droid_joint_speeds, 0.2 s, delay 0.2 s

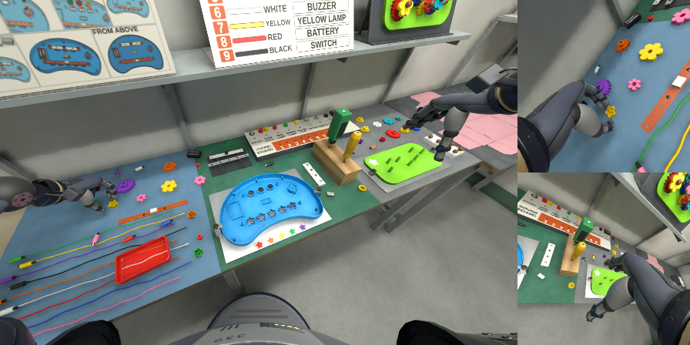R joints 4 108 10 116 94 -62 32, 468 -392 267, 0 0 -100, 100 0 0, 96, tips 15 -12 123, 21 106 124, 4 106 125, -13 107 122, -28 104 102. L joints 59 98 -80 109 76 -33 18, 439 495 36, 0 0 -100, -100 3 0, 31, tips 15 -23 124, 24 -68 126, 6 -69 125, -10 -40 66, -21 -39 60. Torso joints 605. Base. Head 0 49. Camera 128 0 533, 66 0 -75, 0 -100 0

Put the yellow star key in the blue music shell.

[-0.01, 0.00, 0.00, 0.00, 0.00, 0.00, 0.00, 0.00, 0.000, 0.000, 0.000, 0.000, 0.000, 0.000, 0.000, 0.000, 0.000, 0.000, 0.000, 0.000, 0.000, 0.000, 0.000, 0.00, 0.00, 0.00, 0.00, 0.00, 0.00, 0.00, 0.72, -0.002, 0.024, 0.009, 0.002, -0.017, 0.005, 0.001, -0.012, 0.005, 0.000, 0.000, 0.000, 0.004, 0.000, 0.005, 0.000, 0.000, 0.000, 0.00, 0.00, 0.00]
